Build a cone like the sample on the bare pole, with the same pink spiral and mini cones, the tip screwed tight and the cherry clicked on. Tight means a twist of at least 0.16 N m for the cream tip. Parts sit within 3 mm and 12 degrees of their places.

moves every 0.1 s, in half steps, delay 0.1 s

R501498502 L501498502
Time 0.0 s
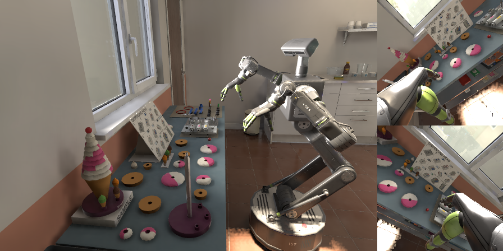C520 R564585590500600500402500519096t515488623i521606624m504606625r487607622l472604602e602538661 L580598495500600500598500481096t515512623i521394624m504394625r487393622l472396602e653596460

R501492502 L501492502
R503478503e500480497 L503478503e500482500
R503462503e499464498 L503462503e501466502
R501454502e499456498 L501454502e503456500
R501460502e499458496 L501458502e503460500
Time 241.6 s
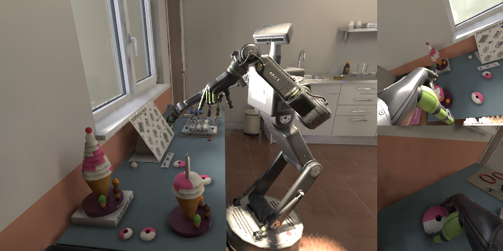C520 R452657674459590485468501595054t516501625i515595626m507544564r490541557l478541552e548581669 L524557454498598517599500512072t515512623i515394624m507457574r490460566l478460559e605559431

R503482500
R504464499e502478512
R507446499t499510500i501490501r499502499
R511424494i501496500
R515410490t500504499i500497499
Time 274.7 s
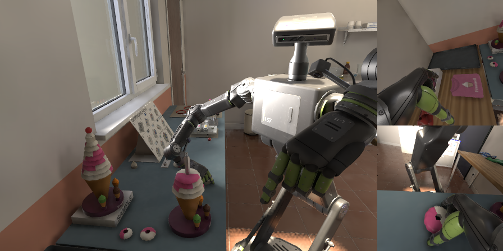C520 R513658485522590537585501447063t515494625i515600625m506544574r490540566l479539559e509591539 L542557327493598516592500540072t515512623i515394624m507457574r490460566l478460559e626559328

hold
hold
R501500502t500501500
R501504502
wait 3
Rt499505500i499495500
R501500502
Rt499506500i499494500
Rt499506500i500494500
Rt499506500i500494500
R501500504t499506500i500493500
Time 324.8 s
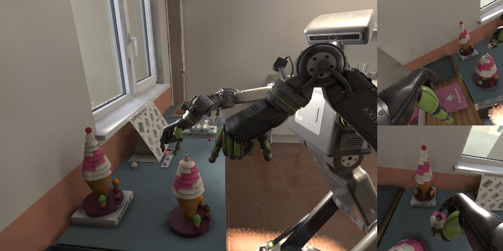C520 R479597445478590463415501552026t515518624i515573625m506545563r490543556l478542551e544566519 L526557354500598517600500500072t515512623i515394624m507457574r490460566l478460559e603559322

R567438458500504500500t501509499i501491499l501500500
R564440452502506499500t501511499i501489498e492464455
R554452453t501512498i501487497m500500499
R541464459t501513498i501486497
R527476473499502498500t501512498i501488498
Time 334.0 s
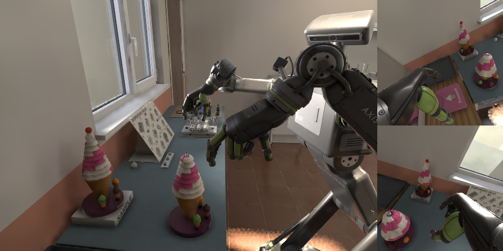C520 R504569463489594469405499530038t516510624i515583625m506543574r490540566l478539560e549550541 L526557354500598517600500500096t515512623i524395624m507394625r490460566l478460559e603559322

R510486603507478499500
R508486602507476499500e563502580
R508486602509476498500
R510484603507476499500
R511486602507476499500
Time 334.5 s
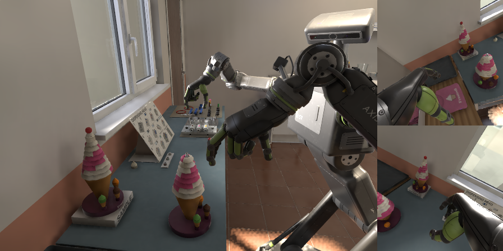C520 R506565493498597475400499506038t516510624i515583625m506543574r490540566l478539560e569552566 L526557354500598517600500500096t515512623i524395624m507394625r490460566l478460559e604558322

R510480600508478501500
R510478595508478501500
R511478592508478501500
R509480578506484501500
R510482559503492500500
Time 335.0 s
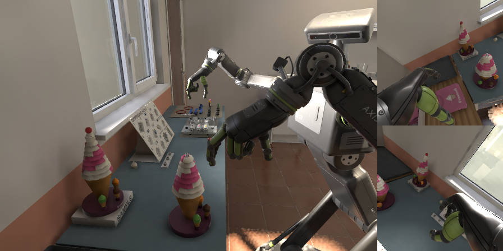C520 R509560520502598482401500485038t516510624i515583625m506543574r490540566l478539560e583551576 L526557354500598517600500500096t515512623i524395624m507394625r490460566l478460559e604558322

R507488541503496500500
R505490525
R505494512
hold
hold
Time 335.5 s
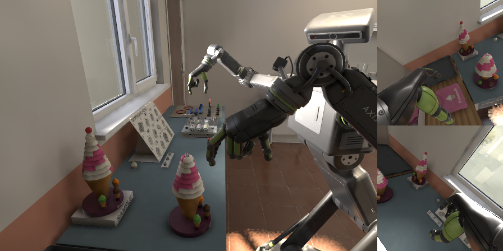C520 R510558528503598483402500482038t516510624i515583625m506543574r490540566l478539560e586551577 L526557354500598517600500500096t515512623i524395624m507394625r490460566l478460559e604558322

hold
hold
hold
R502498496
hold
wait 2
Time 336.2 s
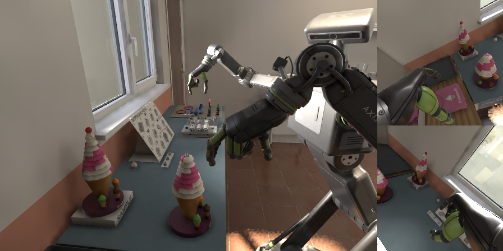C520 R510558528503599483402500482038t516510624i515583625m506543574r490540566l478539560e586551577 L526557354500598517600500500096t515512623i524395624m507394625r490460566l478460559e604558322

B501499499
B503497492
B506494482
B509490472
B512486463
B516482453
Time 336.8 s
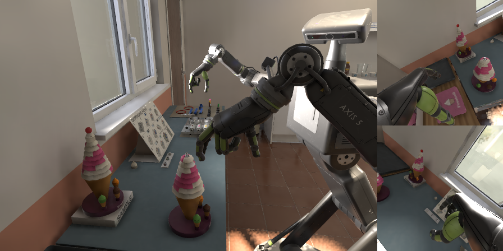C520 R512558538502599483401500489038t516510624i515583625m506543574r490540566l478539560e592551584 L517557364501598518600500494096t515512623i524395624m507394625r490460566l478460559e589558329

B519479445
B520476438
B522473432
B523471428
B524471424
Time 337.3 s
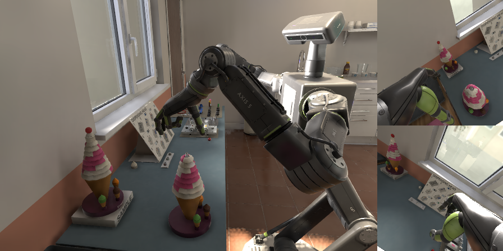C520 R524558577498599483401500512038t516510624i515583625m506543574r490540566l478539560e613551605 L488557407505598517596500471096t515512623i524395624m507394625r490460566l478460559e549558357

B525470422
B525469421
B525469422
B524471424
B523472428
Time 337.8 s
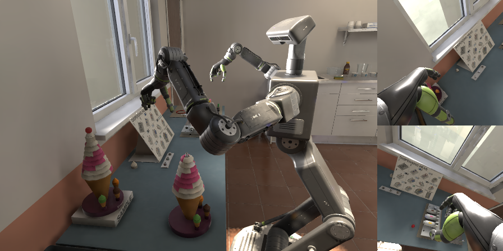C520 R552558622493599484409500541038t516510624i515583625m506543574r490540566l478539560e646551621 L467557469510598514583500444096t515512623i524395624m507394625r490460566l478460559e511558404

B522474433
B520477439
B517479446
B515482455
B512486464
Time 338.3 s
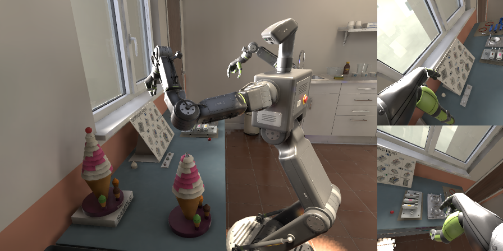C520 R583558649489598486421500561038t516510624i515583625m506543574r490540566l478539560e672551626 L465557521513599511567500426096t515512623i524395624m507394625r490460566l478460559e493558444

B509490473
B506494483
hold
hold
hold
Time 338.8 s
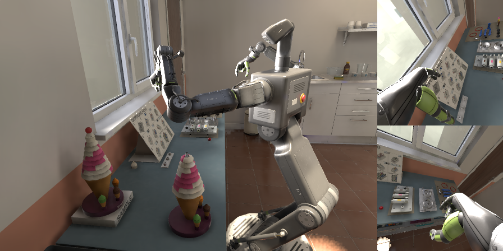C520 R594558656488598487425500566038t516510624i515583625m506543574r490540566l478539560e679551627 L467557537513599511562500421096t515512623i524395624m507394625r490460566l478460559e489558455

hold
hold
hold
hold
L495502491t500495501i500503501m500503500
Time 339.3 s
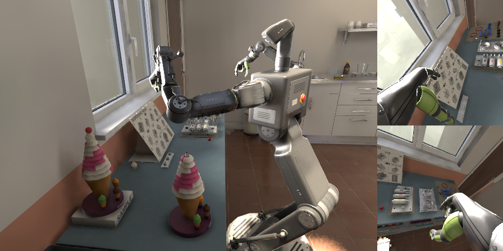C520 R593558656488599487425500566038t516510624i515583625m506543574r490540566l478539560e678551627 L467557537514598511562500422096t515512623i524395624m507394625r490460566l478460559e489558455

L486506483t500483501i500517501m500512500
L473514473t500484501m500512500
L460522463t500488500i500513500m500512500
L444532453498500501500t500487500i500513500m500512500
L434540445498498504500t500488500i500512500m500512500
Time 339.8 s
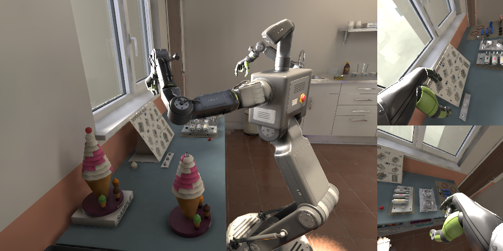C520 R593558656488598487425500566038t516510624i515583625m506543574r490540566l478539560e678551627 L461561531514598511562500422071t515495624i524412625m507407625r490460566l478460559e491559450

L431550440497498505500t500493500i500506500m500512500
L432556442497498505500t500496500i500503500m500505500
L437564445497500505500m500505500
L445572452495500507500t500497500i500503500m500501500r500500499
L457582460495498507500t500499500i500501500m500502500r501500500
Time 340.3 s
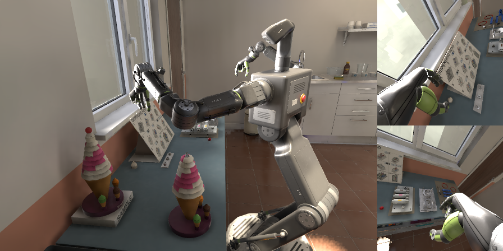C520 R593558656488599487425500566038t516510624i515583625m506543574r490540566l478539560e678551627 L440578515510599507563500422046t515484624i524423625m506422625r490460566l478460559e497559440

L469590468497498505500t500496500i500502500m500502500r500500499
L482598478497498505500t500501500i500499500m500501500r500500501
L491602486495498507500t500501500
L496604495495498507500
L496604501497498505500
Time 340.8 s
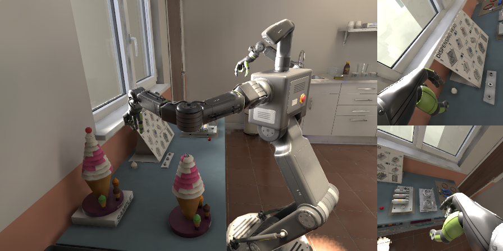C520 R593558656488599487425500566038t516510624i515583625m506543574r490540566l478539560e678551627 L433605508504600503564500423045t515483624i524424625m506423625r490460567l478460560e500561435

L491598505497500505500
L484586508497500505500r500500499e491534523
L468572511
L455560514498498504500
L453552515
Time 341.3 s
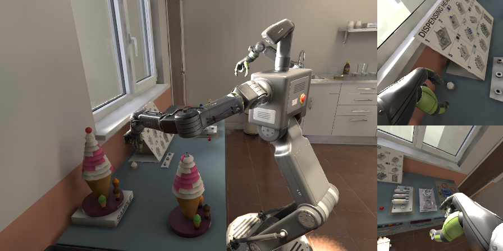C520 R593558656488599487425500566038t516510624i515583625m506543574r490540566l478539560e678551627 L427630510501600501564500423045t515483624i524423625m506423625r490460566l478460560e497572443

L457542514
L475528510
L492516506
L498506501
hold
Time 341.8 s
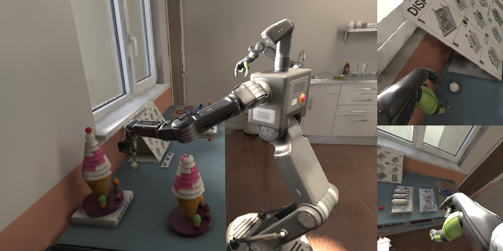C520 R593558656489599487425500566038t516510624i515583625m506543574r490540566l478539560e679551627 L419639513500600500565500424045t515483624i524423625m506423625r490460566l478460560e495578452

L502498499
L501498502
hold
hold
hold
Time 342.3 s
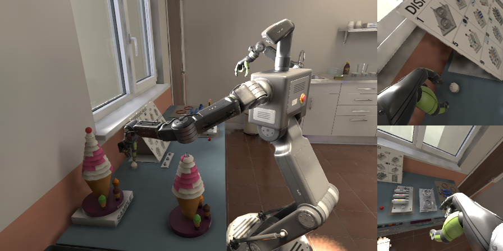C520 R593558656489599487425500566038t516510624i515583625m506543574r490540566l478539560e678551627 L419640513500600500565500424045t515483624i524423625m506423625r490460566l478460560e495578452

hold
hold
L503496497
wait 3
L502502506
L501508514
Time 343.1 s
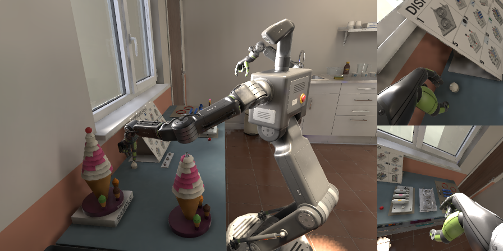C520 R593558656489599487425500566038t516510624i515583625m506543574r490540566l478539560e678551627 L419639513500600500565500424045t515483624i524423625m506423625r490460566l478460560e495579452

L500518526
L501526533
L503530529
L502530519
L502534509
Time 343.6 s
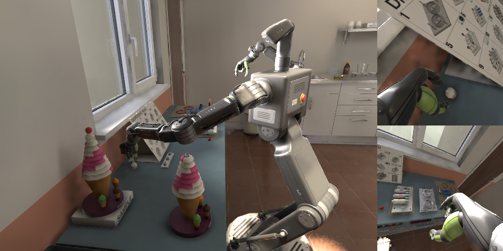C520 R593558656489599487425500566038t516510624i515583625m506543574r490540566l478539560e678551627 L419645520500600500565500424045t515483624i524423625m506423625r490460566l478460560e494582458

L501538502
L502534499500500500500
L502526499
L502518499
L503512500
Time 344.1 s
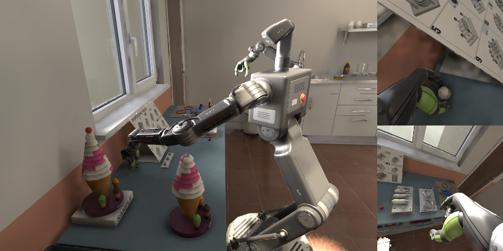C520 R593558656488599487425500566038t516510624i515583625m506543574r490540566l478539560e679551627 L419656521500600500565500424045t515483624i524423625m506423625r490460566l478460560e495587464

L502506499
hold
hold
hold
Lt500495500i500504500m500505500
L502496499
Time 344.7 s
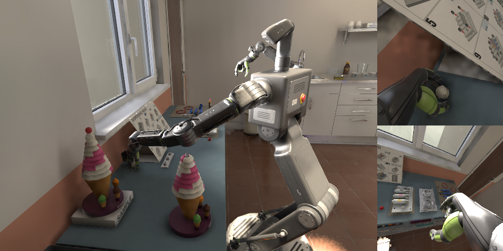C520 R593558656488599487425500566038t516510624i515583625m506543574r490540566l478539560e679551627 L419657521500600500565500424043t515482624i524424625m506424625r490460566l478460560e495588464

Lt500495500i500504500m500505500
Lt500496500i500504500m500505500
Lt500496500i500504500m500505500
Lt500496500i500504500m500505500
Lt500496500i500504500m500505500
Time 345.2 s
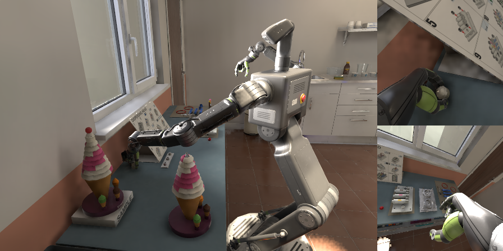C520 R593558656488599487425500566038t516510624i515583625m506543574r490540566l478539560e679551627 L419657521500600500565500424029t515476625i524431625m506433625r490460566l478460560e495588464

Lt500500499i500504500m500501500
Li500504500
Lt500495499i499500500m500503499
Lt501489498i499501499m500505498r500499498l501500498
Lr500500497
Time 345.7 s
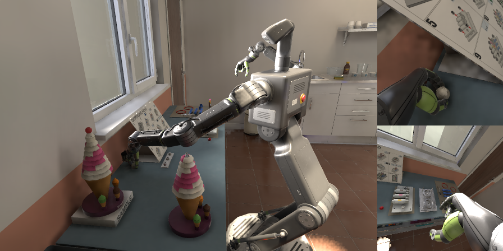C520 R593558656488599487425500566038t516510624i515583625m506543574r490540566l478539560e679551627 L419657521500600500565500424027t515475624i523433625m506434625r490460566l478460559e495588464

Li500503499r500500497l501500497
Lt500492499r500500497
Lr500500497l500500498
Li500504499m500505498r500500497l500500498
Lr500500497l500500498
L502492499t500491498r500499497l500499498
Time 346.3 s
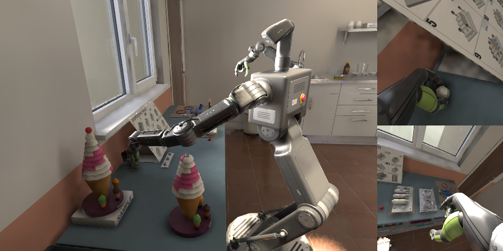C520 R593558656488599487425500566038t516510624i515583625m506543574r490540566l478539560e679551627 L419657521500600500565500424026t515474624i524433625m507434625r490460561l479460555e495588464

L503484497l500499498
L505470493r500499498l500499498
L508454488t501490498l500499498
L513436481500502500500m499506498r500499499
L521420475500504500500i499504499e500454443
